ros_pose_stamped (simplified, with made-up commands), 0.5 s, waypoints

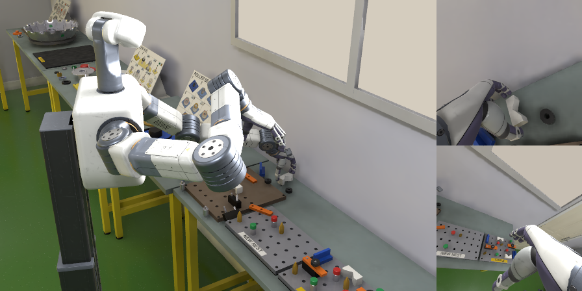R 460 -150 454, 0 0 -100, 100 0 0, 96, tips 15 -12 123, 21 106 124, 4 106 125, -13 107 122, -28 104 102. L 713 400 31, 1 1 -100, -84 -55 -2, 75, tips 15 -2 125, 24 -92 126, 6 -92 125, -10 -41 66, -22 -39 60. Base. Camera 133 -1459 1126, 14 88 -44, 99 -16 -1
right_pose: {position: {x: 0.4604, y: -0.1502, z: 0.4540}, orientation: {x: -0.707, y: -0.707, z: 0.000, w: 0.000}}
right_gripper: {position: 0.0960}
right_thumb: {thumb_x: 0.0150, thumb_y: -0.0119, thumb_z: 0.1231}
right_index: {index_x: 0.0211, index_y: 0.1056, index_z: 0.1242}
right_middle: {middle_x: 0.0040, middle_y: 0.1062, middle_z: 0.1253}
right_ring: {ring_x: -0.0125, ring_y: 0.1067, ring_z: 0.1216}
right_little: {little_x: -0.0281, little_y: 0.1044, little_z: 0.1022}
left_pose: {position: {x: 0.7126, y: 0.4002, z: 0.0306}, orientation: {x: -0.879, y: 0.476, z: -0.003, w: 0.009}}
left_gripper: {position: 0.0751}
left_thumb: {thumb_x: 0.0151, thumb_y: -0.0016, thumb_z: 0.1247}
left_index: {index_x: 0.0238, index_y: -0.0918, index_z: 0.1257}
left_middle: {middle_x: 0.0065, middle_y: -0.0917, middle_z: 0.1254}
left_ring: {ring_x: -0.0104, ring_y: -0.0405, ring_z: 0.0660}
left_little: {little_x: -0.0216, little_y: -0.0393, little_z: 0.0598}
base: {forward: 0.0000, left: 0.0000, turn_left: 0.000}

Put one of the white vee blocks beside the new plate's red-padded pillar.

right_pose: {position: {x: 0.4605, y: -0.1500, z: 0.4540}, orientation: {x: -0.708, y: -0.707, z: 0.000, w: 0.000}}
left_pose: {position: {x: 0.7133, y: 0.4006, z: 0.0183}, orientation: {x: -0.879, y: 0.476, z: -0.003, w: 0.010}}
left_gripper: {position: 0.0606}
left_thumb: {thumb_x: 0.0151, thumb_y: -0.0075, thumb_z: 0.1247}
left_index: {index_x: 0.0237, index_y: -0.0833, index_z: 0.1257}
left_middle: {middle_x: 0.0064, middle_y: -0.0813, middle_z: 0.1255}
left_ring: {ring_x: -0.0105, ring_y: -0.0407, ring_z: 0.0656}
left_little: {little_x: -0.0212, little_y: -0.0393, little_z: 0.0593}
base: {forward: 0.0000, left: -0.0001, turn_left: 0.000}
